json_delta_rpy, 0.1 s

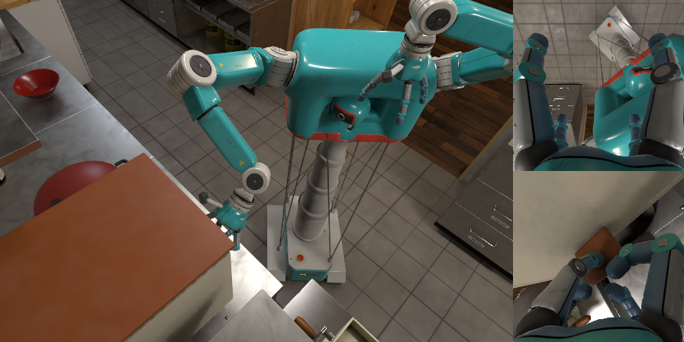R 534 -424 282, 50 -49 -71, -50 50 -70, 7, tips 0 0 123, 20 0 91, 0 20 91, -20 0 91. L 290 -4 582, 0 0 -100, 0 -100 0, 126, tips 0 73 123, 73 0 123, 0 -73 123, -73 0 123. Camera 925 -334 1112, -61 2 -79, -2 100 4

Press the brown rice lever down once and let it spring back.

{"right": {"position": {"x": 0.1, "y": 0.0, "z": 5.8}, "grip": 0.00}}
